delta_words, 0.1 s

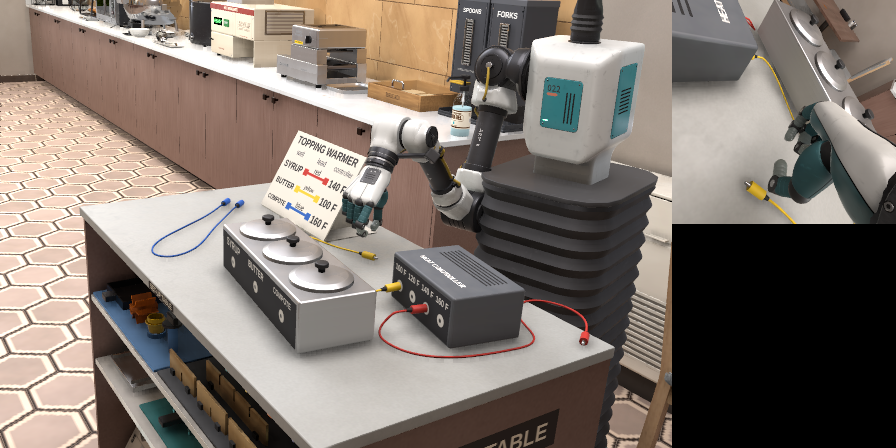R 91 530 1465, -3 100 2, -47 0 -88, 15, tips 17 26 107, 17 68 108, 6 44 74, -10 40 66, -22 39 60. Base. Camera 600, 2 33 94, 100 -5 0

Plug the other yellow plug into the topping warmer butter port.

R right 1 down 2 away 2 tipaway 0 open 1t500500501i499500500m500500500r500500500l500500500 B500500500
